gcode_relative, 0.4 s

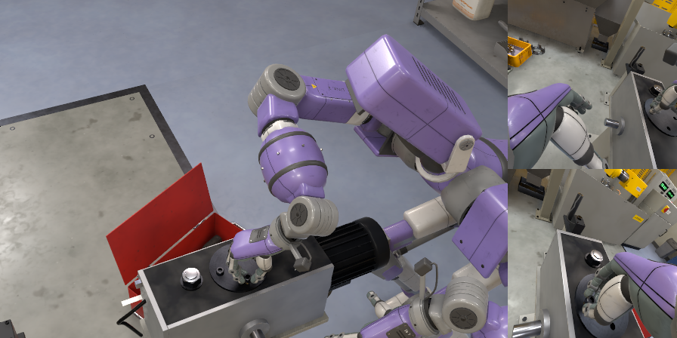R 610 -3 644, 0 0 -100, 80 -60 0, 7, tips 16 36 123, 23 59 125, 6 57 124, -10 40 63. L 489 177 676, 7 -74 -66, -91 -32 27, 96, tips 15 12 123, 21 -106 124, 4 -106 125, -13 -107 122. Camera 959 648 1690, -33 -62 -71, -90 43 4

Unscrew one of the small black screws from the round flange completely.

T1 G91 G1 X0.3 Y-0.7 Z0.3 A0.0 B0.0 C43.7 S0.0
T1 M100 (thumb) -0.6 -2.7 2.0
T1 M100 (ring) 0.0 0.1 -3.6
T2 G91 G1 X0.0 Y-0.1 Z0.0
